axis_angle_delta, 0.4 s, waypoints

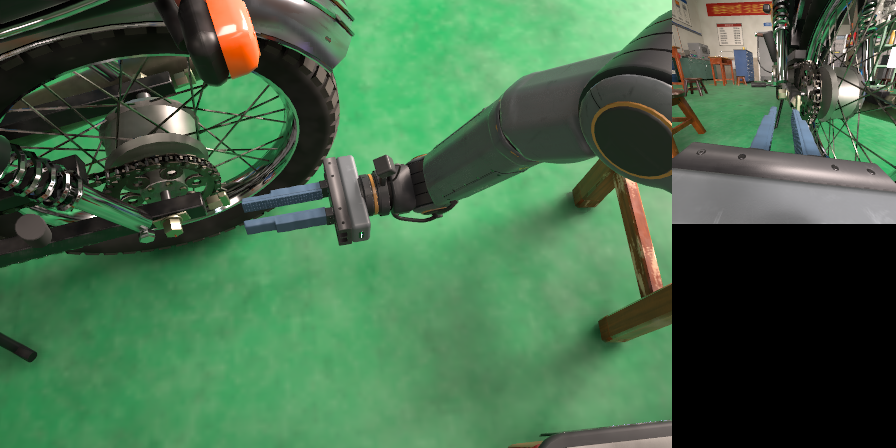R 638 628 285, -9 100 3, 99 9 -13, 28. Camera 314 511 988, 39 -1 -92, -10 -99 -4

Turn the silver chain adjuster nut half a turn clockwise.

position: 2.7 1.0 1.1; rotation: -0.07 -0.74 0.67 9.7
